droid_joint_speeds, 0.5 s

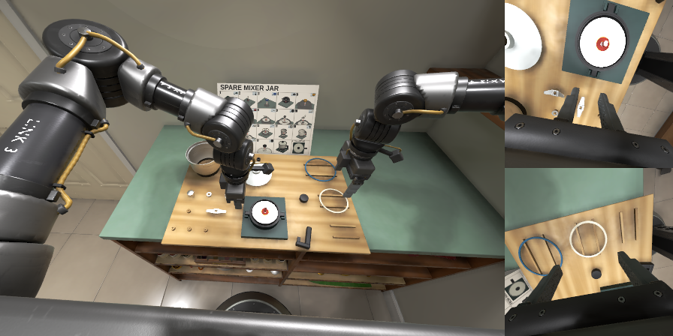R joints 109 36 -116 111 -71 9 72, 496 -267 144, 0 0 -100, -100 -1 0, 96. L joints 105 7 -112 115 -66 5 107, 424 61 116, 0 0 -100, -100 -1 0, 34. Torso joints 803. Base. Camera 128 4 616, 65 3 -76, 5 -100 0

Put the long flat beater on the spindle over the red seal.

[0.00, 0.00, 0.00, 0.00, 0.00, 0.00, 0.00, 0.13, -0.10, 0.37, -0.14, 0.14, 0.02, -0.20, -0.26, 0.69, 0.000, 0.000, 0.000, 0.000]
